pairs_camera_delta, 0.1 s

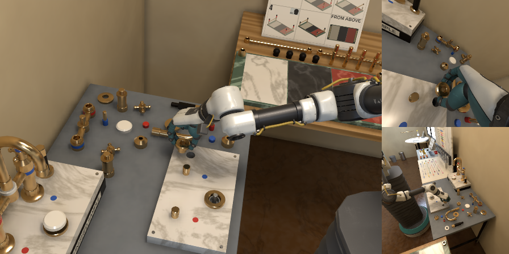R -22 45 1196, -9 72 69, -88 -37 28, 37, tips 15 21 124, 24 73 126, 6 73 125, -10 42 56, -22 42 51. Base. Camera 938, 8 -72 -69

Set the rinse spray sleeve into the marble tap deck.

position x=+23 y=+0 z=+3 rotation rx=-0.4 ry=-1.1 rz=-1.0 grip=-15 thumb thumb_x=+1 thumb_y=+14 thumb_z=-2 index index_x=-1 index_y=-8 index_z=-1 middle middle_x=+0 middle_y=-7 middle_z=-2 ring ring_x=+0 ring_y=+0 ring_z=+0 little little_x=+0 little_y=+0 little_z=+0 | base forward=+0 left=+0 turn_left=+0.0
